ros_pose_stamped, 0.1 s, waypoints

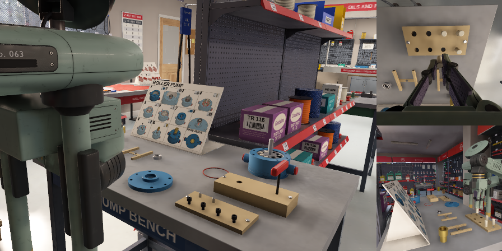R 472 419 114, 1 0 -100, 2 100 0, 11. Base. Camera -161 -561 399, 78 58 -24, 61 -79 3
pose: {position: {x: 0.4717, y: 0.4192, z: 0.1144}, orientation: {x: 0.010, y: 1.000, z: 0.001, w: 0.003}}
gripper: {position: 0.0113}
base: {forward: 0.0000, left: 0.0000, turn_left: 0.000}

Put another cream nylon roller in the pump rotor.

pose: {position: {x: 0.5184, y: 0.3417, z: 0.1344}, orientation: {x: 0.061, y: 0.998, z: -0.002, w: 0.000}}
gripper: {position: 0.0000}
base: {forward: -0.0007, left: -0.0002, turn_left: 0.000}
